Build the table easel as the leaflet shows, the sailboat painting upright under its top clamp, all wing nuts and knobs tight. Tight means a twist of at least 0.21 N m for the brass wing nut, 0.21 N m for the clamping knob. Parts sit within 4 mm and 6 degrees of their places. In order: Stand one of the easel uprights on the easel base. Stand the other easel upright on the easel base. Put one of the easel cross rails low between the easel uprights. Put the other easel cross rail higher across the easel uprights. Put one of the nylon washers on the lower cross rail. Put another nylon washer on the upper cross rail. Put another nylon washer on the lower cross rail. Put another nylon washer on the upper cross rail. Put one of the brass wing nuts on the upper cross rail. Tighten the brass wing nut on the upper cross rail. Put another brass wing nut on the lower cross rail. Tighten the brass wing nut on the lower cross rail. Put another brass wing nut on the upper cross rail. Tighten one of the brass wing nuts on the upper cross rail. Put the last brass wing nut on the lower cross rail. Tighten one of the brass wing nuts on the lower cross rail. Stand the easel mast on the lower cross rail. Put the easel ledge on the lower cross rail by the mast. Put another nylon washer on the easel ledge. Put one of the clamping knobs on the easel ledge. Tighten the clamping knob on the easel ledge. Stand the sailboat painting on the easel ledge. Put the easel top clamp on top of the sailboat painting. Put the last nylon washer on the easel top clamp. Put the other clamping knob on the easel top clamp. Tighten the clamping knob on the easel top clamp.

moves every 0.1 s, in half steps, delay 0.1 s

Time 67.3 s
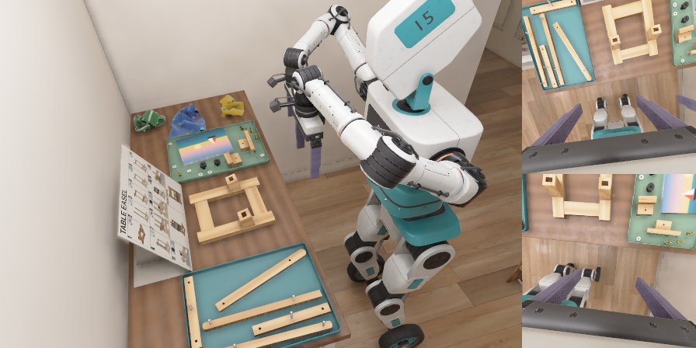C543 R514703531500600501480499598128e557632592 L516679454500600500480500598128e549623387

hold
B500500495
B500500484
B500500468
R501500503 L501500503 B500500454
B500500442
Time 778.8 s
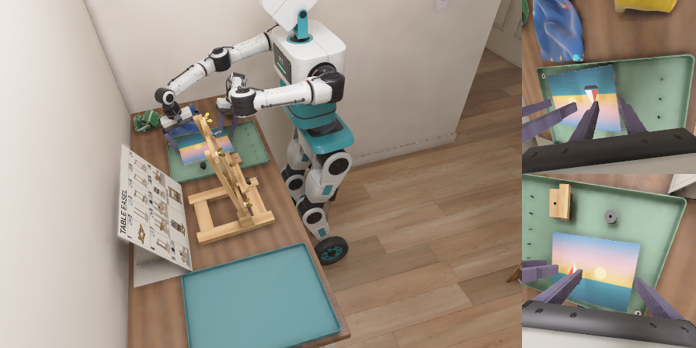C543 R399749572517598505407517468124e440675621 L437749584466593489588536531047e469667520

R499516502 L500516500
R499514502 L499512502
R502510501 L500510500
R502508501 L502508501
L502504501
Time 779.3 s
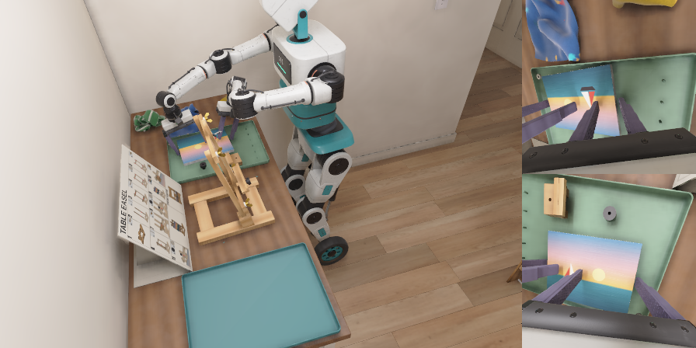C543 R399753572516598505407517468124e441677620 L437753584466593489588536531047e469669520

hold
hold
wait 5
R501502498500500500493 L496502498
R503502499 L490502497
L490500497
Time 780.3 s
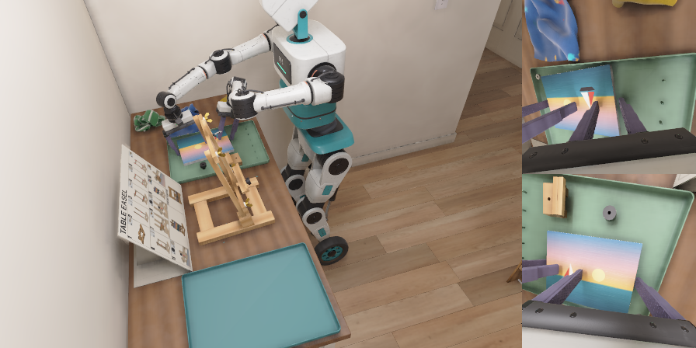C543 R399753572516598505407517468124e441677620 L436753584466593489588536531047e469670520

R499502502500500500504 L490500497
L492500498
R503502499500500500493 L490502497
R502502501 L490500497
L488500496
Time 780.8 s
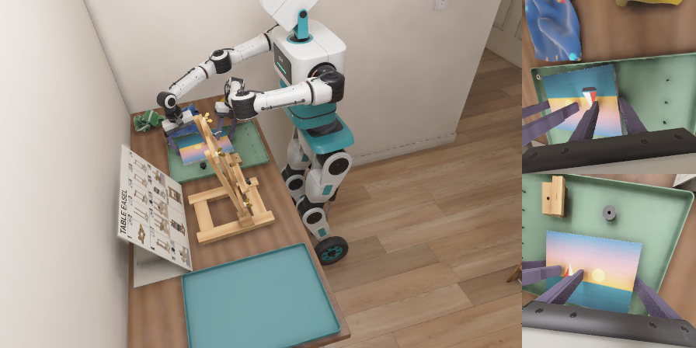C543 R399753572516599505407516468118e440677621 L435753584467594489589535531048e469670520

R502500501 L488498496
R509498500501500498493
R508494502 L489494495
R508492502500500496493 L488490494
R508490502 L488488496
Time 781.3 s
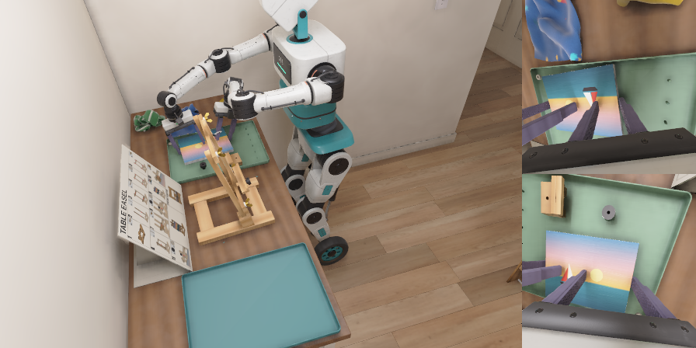C543 R399753572514599505407515468099e440677622 L434753584468594490589534531048e469670520

R512488504 L488486496
R510486503 L488484496
R511488501 L489484495
R509490500 L491484495
R508490502502500496503 L491486495
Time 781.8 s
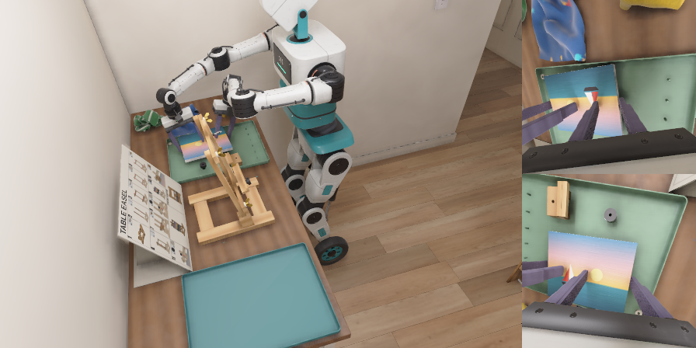C543 R399749572515599505407516468098e439675624 L434749584468594489589534531048e470668520

R508492502 L490488497
R509494500 L490492497
L491494495
R506498501499500497503
R505500503499500497503
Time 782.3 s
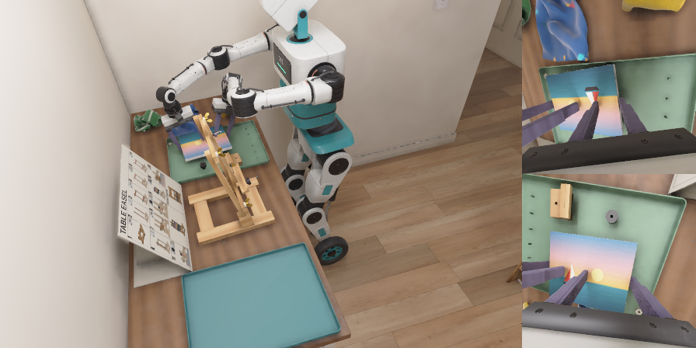C543 R400748572515599505407516468098e439674624 L433748583468594489589534531048e470667519

R505500503501500498503
R504500500501500498495
hold
hold
L494498499
hold
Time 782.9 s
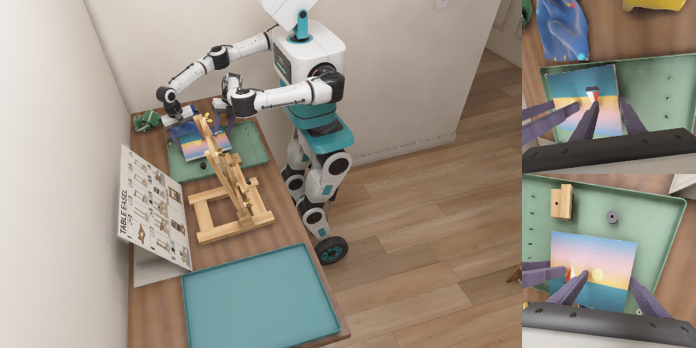C543 R400748572515599505407516468097e439674625 L433747583467594489589535531048e470667519

hold
hold
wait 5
B492500500
B478500500
B462500500
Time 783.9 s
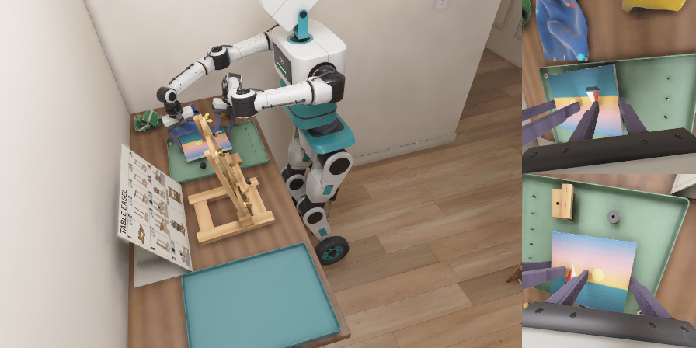C543 R402748573516599505407517468097e440674625 L434748584467594489589534531048e471667519

B451500501
B447500501
B451500500
B461500500
B476500500
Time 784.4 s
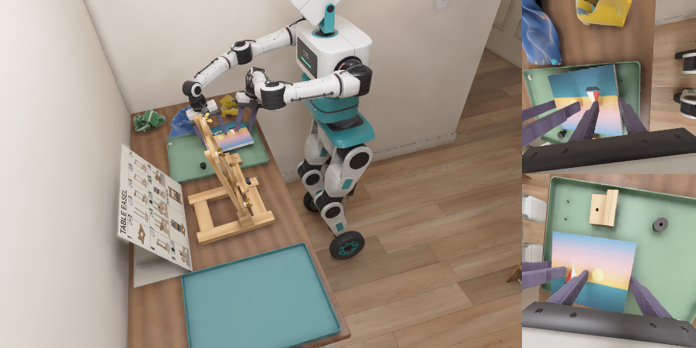C543 R427748580516599505407516468097e463674632 L460747591467594489588535531048e494667526

B489500499
B488500493
B475500483
B462501476
R512494504 B460501476
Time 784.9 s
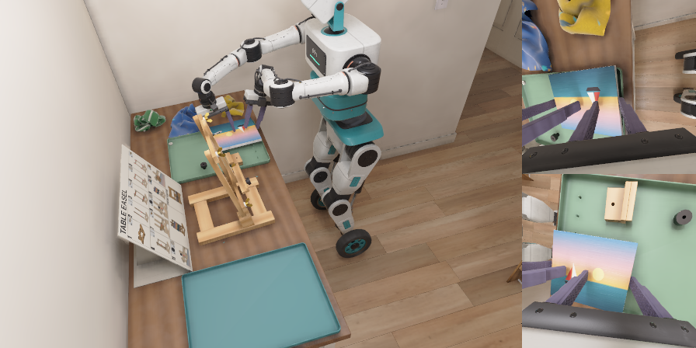C543 R436748588516599505406517471097e475674637 L469748597467594490589535528047e504667531

B469500482
B486500492
R498504499
hold
hold
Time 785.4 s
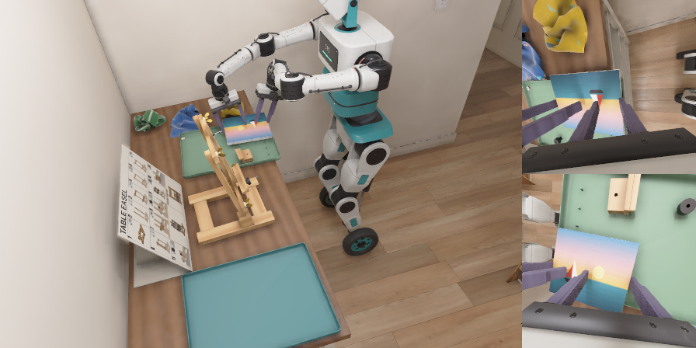C543 R447748597516599504405517475097e489674646 L479747605465593491590536524047e512667538

hold
hold
hold
hold
hold
R500500500500500500500 L500500500
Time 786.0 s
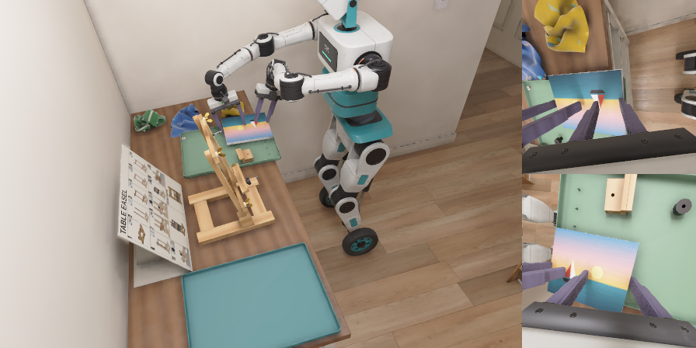C543 R446748596515599504404516475097e488674646 L479747605465593492590536524047e512667538

hold
R502500501 L502500501
hold
hold
L509500500500502500500
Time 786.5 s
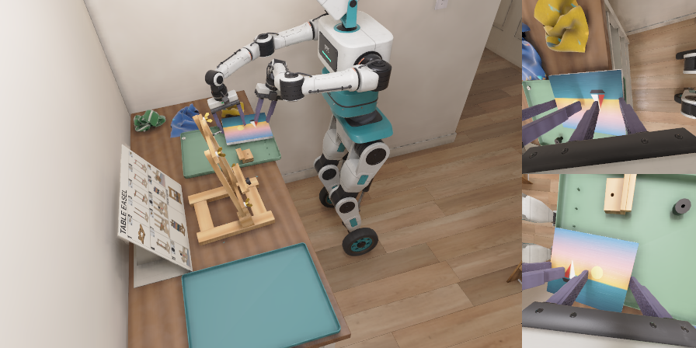C543 R446748596515599504404516475097e488674646 L479747605466593491590536524047e512667538

L515500496500506500500
L517500493499508502500
L516502490500506500500
L511506492500504500500
L504512496500504500500
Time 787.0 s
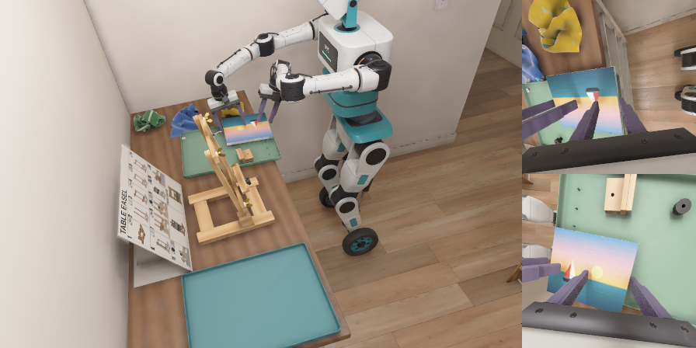C543 R446748596515599504404516475096e488674646 L483747603465593493591536520047e512666536

L501516498
L500516500
hold
L499502502
hold
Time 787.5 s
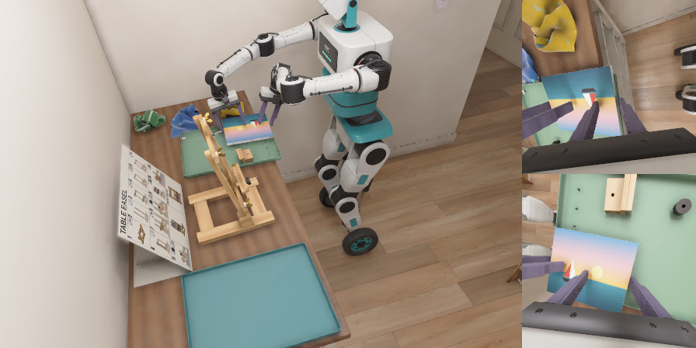C543 R446748596515599504404516475096e488674646 L483750603465593493591536518047e512668535

L500500500
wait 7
R502500501501502498500 L494500499
R503498499501504498500 L488498496
R503500499501504498500 L488498496
R501500498501504498500 L488498496
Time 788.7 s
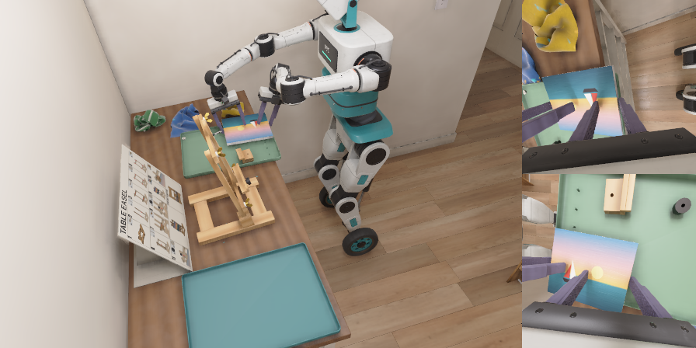C543 R446748596516599504404516477097e489674645 L482750603465593494592536518047e512668535

R501500498501506498500 L486496497
L486496497
R504498497 L486492497
L488488496
R504496500 L489486495
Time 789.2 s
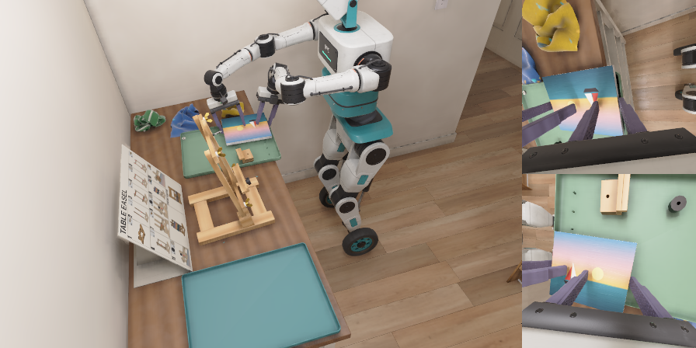C543 R446747596516599503403516480097e489674644 L480749603466594494592535518048e512668535

R505496503 L489486495
R505494503 L490486497
R506494501 L492486498
R506494501499500497500 L492490498
L498496499
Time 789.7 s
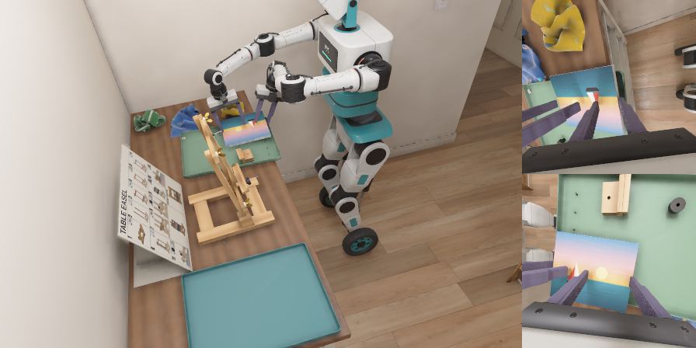C543 R446746596517599504403517480096e489674645 L479746602465593494592536518047e513666534

R500498500
hold
hold
hold
hold
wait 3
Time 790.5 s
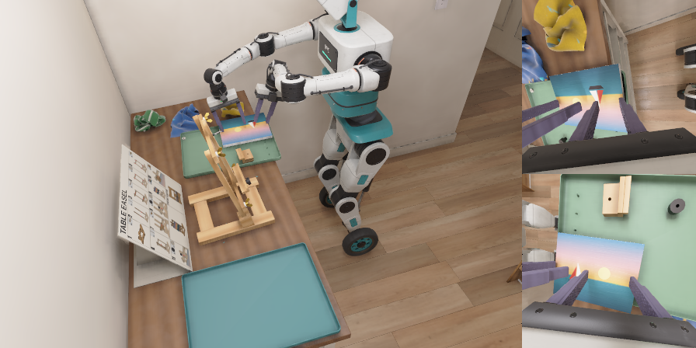C543 R447745596517598503404517480096e489673645 L479745602465593493591536518047e513666534

hold
R502498496 L506498496500500500503
R505494491501500503500 L513496496500500500497
R508486484500500504500 L526492493
R512482477499500506500 L536490491
R518482469498500508500 L540486491500500500497
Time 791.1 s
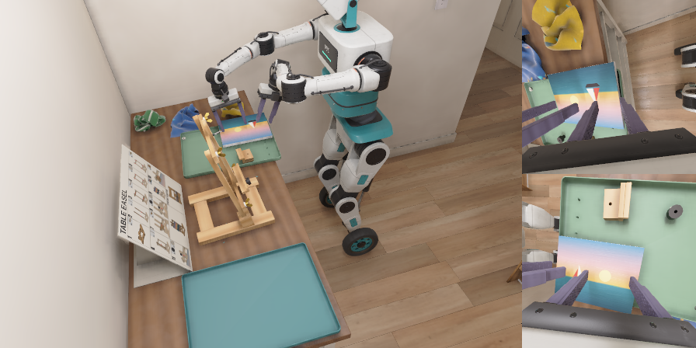C543 R448743593515599503403515480096e488673645 L483744601464593494591536518050e513665533

R522486462498500508500 L543484490500500500497e504482488
R525494459498500508500 L543486490
R529500456498500508500 L539488490
R529504456498500508500e504494493 L529488492498500499497
R528506458498500508500 L518492496499500497497
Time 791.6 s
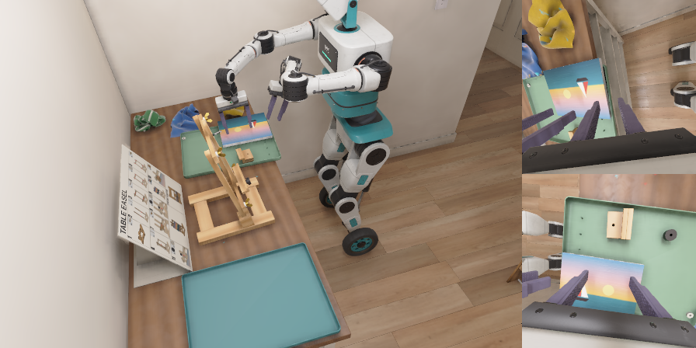C543 R455741583507600501402507480096e488671646 L494740598464593494591537518042e514662530

R527506460498500508500
R528508463498498508500 L503500499
R524514470497498505500 L501500498500500500497
R517520480498500504500 L500500500
R511526488 L500502500500500500497
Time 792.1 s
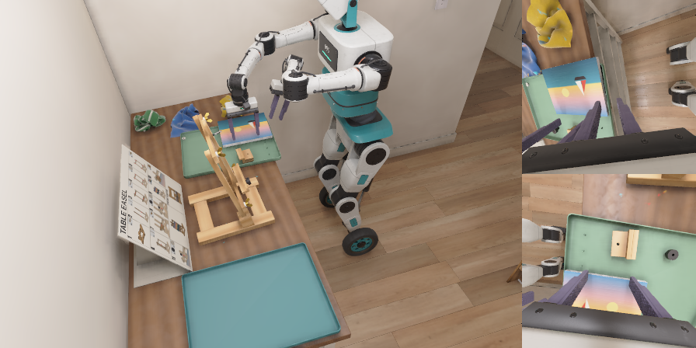C543 R462744573500600500402500479096e489671642 L495740598465593494592536518037e514661529

R506528492
R504528497 L500500500
R502528501
R499526502
R497524501
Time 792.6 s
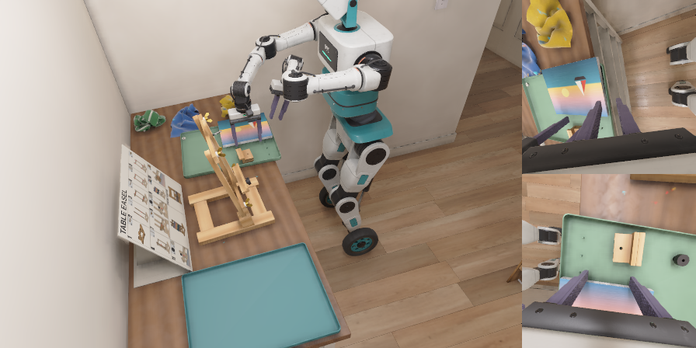C543 R463752572499600500402499480096e490675641 L495740598465593494592536518034e514661529

R498516499
R497510501
R498506504
R497502505
R498500508
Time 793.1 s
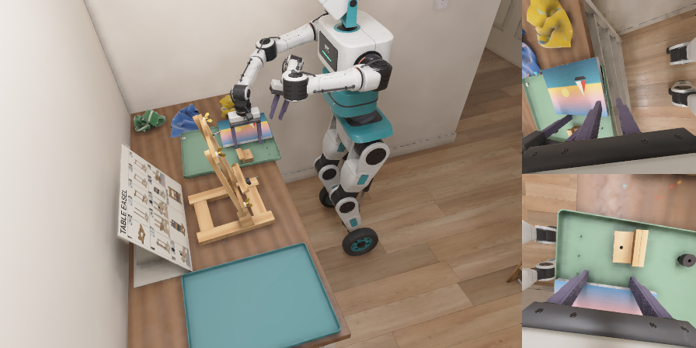C543 R463755572499600500402499480096e490678641 L495740598465593494592536518034e514661529

R500498513
R499498515e494490517
R496500516
R495500515
R496498516
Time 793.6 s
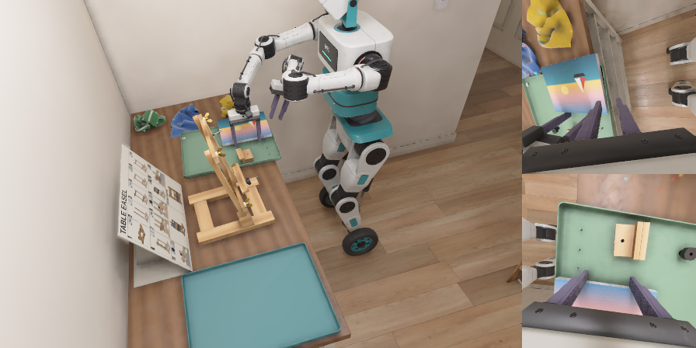C543 R462755576499600500402499480096e489676644 L495740598465593494592536518034e514661529

R495498518
R498500517
R499502515
R497502514
R498502513
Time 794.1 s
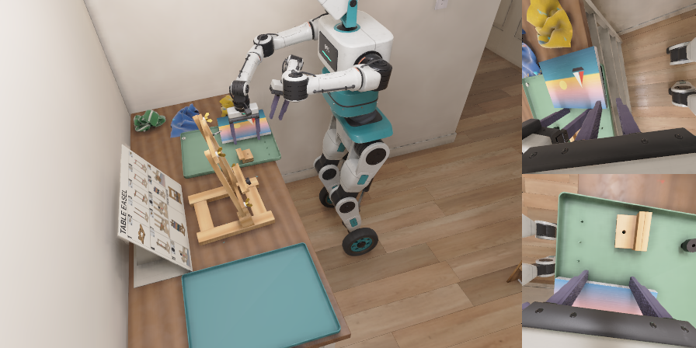C543 R461755580499600499402499480096e488676649 L495740598465593494592536518034e514661529

R498502513
R497500510
R498500508
hold
hold
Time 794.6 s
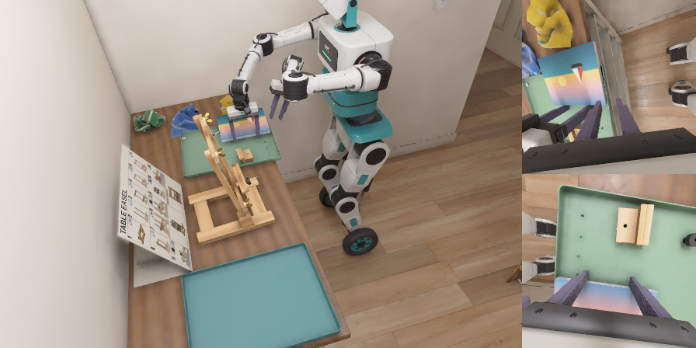C543 R460755583499600499402499480096e487676652 L495740598465593494592536518034e514661529

hold
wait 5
R501494498
R503488499
R502480496
R500474496500500500497
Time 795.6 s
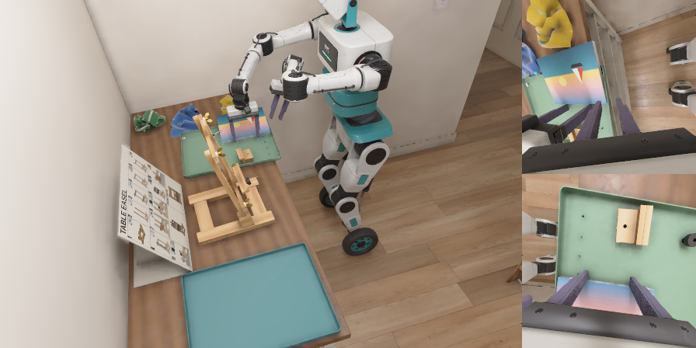C543 R461754583499600500402499480096e487676652 L495740598465593494592536518034e514661529

R498466495500500500507
R496456498500500500504
R490446502
R482438504500500500504
R479428510e499458502 Le500502500
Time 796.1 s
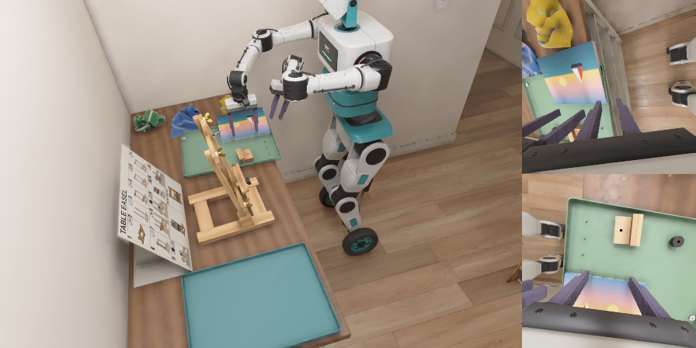C543 R460743582499600499402499480093e487671652 L495740598465593494592536518034e514661529

R483424516500500500493
R483422516
R481424515502500501493
R478428512
R480434508501500498493
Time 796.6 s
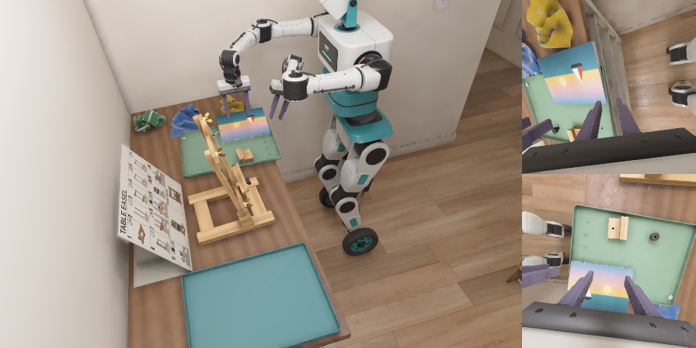C543 R454723586499600499402499480073e487660653 L495740598465593494592536518034e514661529

R485450508
R493468505500500500493
R498484504
R499496502500500500493
hold
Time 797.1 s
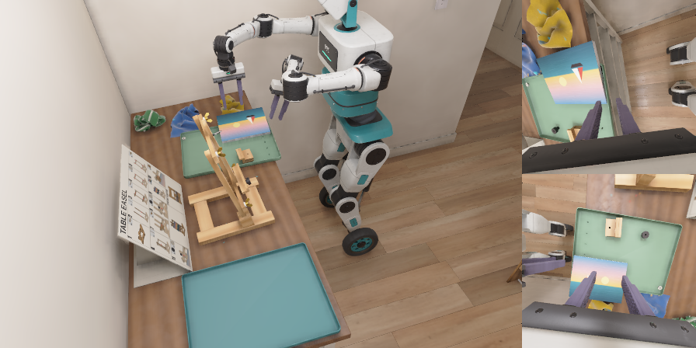C543 R451711587499600499402499480059e488655651 L495740598465593494592536518034e514661529

R501502498500500500493
hold
R500500500500500500494 B495500495
B483500484
B467501470
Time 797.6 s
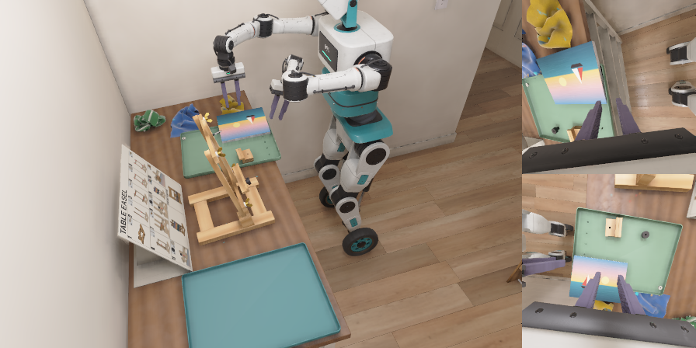C543 R451711588499600500402499480039e489655652 L496740598465593494592536518034e514661530

R506496505 B454502458
L505498503 B448502452
B450502453
B458502460
B471501473
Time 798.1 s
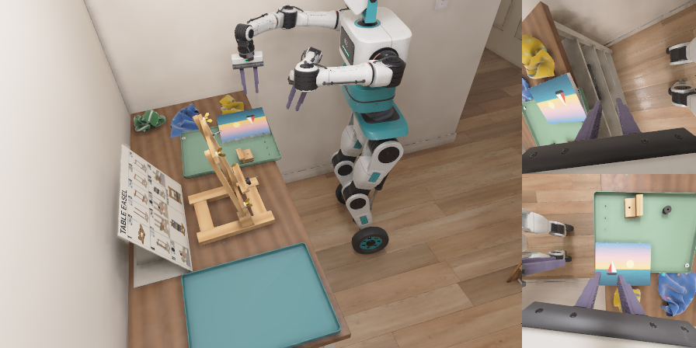C543 R473711612499600499400499495039e519655670 L518740616464593499593536504034e526661545

L496500498 B487500488
R495504497
R495504497
hold
hold
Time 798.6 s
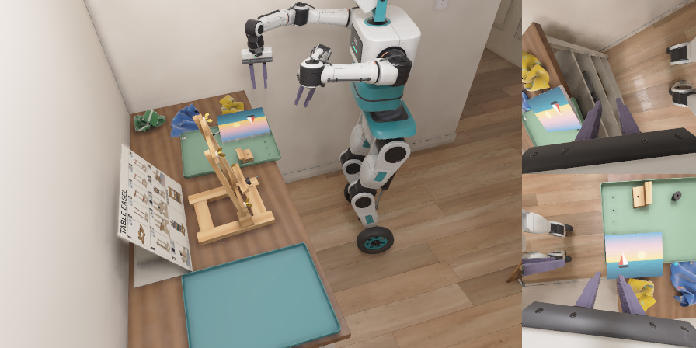C543 R480711619499600499400499500039e529655675 L526740621464593501593536499034e530661550

hold
hold
hold
Le498526495
Le497554492
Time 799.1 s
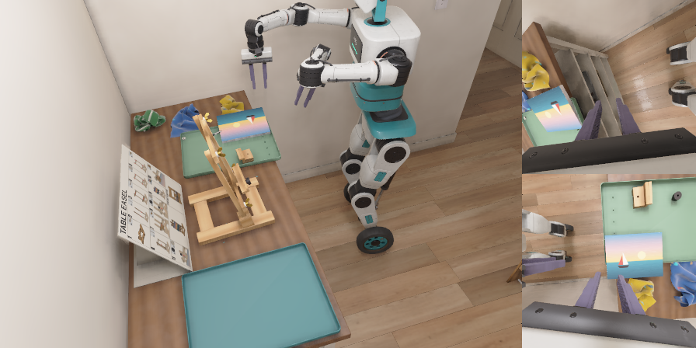C543 R480711619499600500400499500039e529655674 L526740621464593501593536499034e530661550

Le500566491
Le504570493
Le506570496
Le509566500
hold
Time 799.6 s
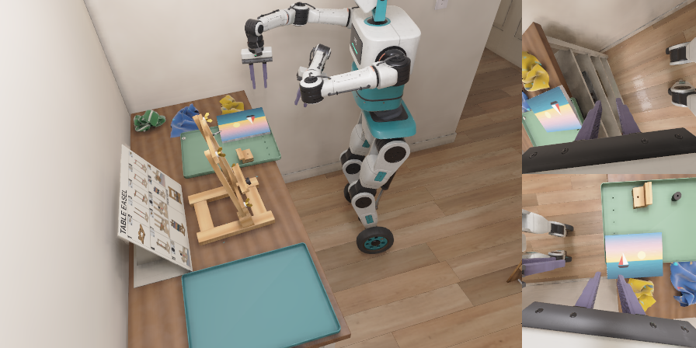C543 R480711619499600499400499500039e529655675 L526740621465594501594535499034e531678548

Le504516502
hold
hold
hold
L493500501500500504500
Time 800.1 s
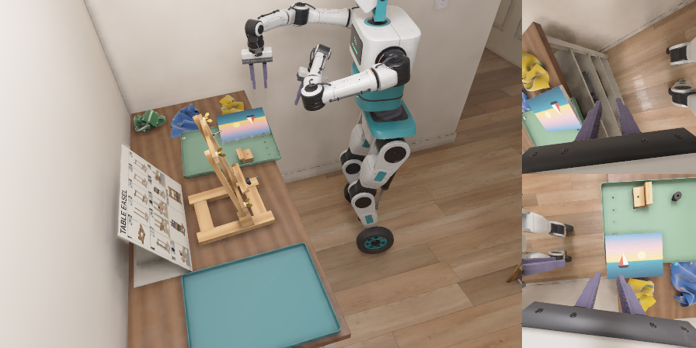C543 R480711619499600500400499500039e529655674 L526740621464593501593536499034e532684548

L486500502502500510500
L477502502503502517500
L468506502504502522500
L460506504506502528500
L455506504505502530500
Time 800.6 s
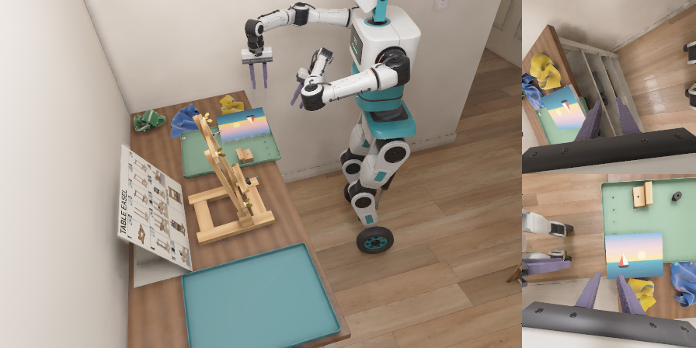C543 R480711619499600500400499500039e529655675 L520741621451587503587549499034e532684547

L456506502504502531500
L457504501506504532500
L456502502506504532500
L458502503504502531500
L462504505504502531500
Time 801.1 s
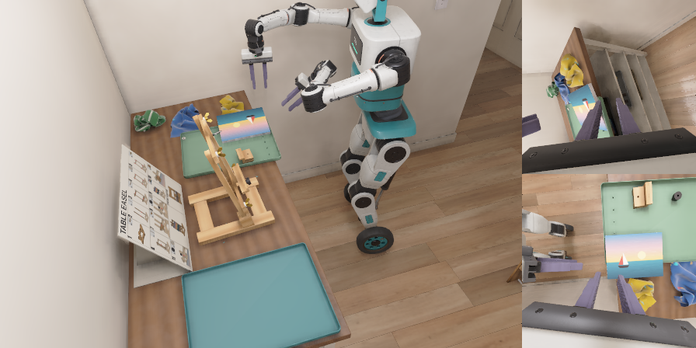C543 R480711619499600500400499500039e529655675 L508742622428569508569572500034e532685546

L462506505506504532503
L466508505507504530500
L468510506505502530500e502514514
L471512508504502531500
L474514507506502532497
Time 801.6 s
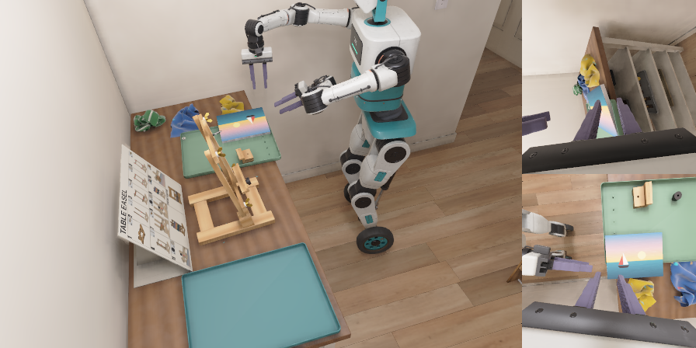C543 R480711619499600500400499500039e529655674 L498744623411544513545589502037e533689548

L475516505506504532500
L473516504504504531500
L475514505505502530496e515538514
L476514503505502530508e521548506
L478514504505504530497e526552502
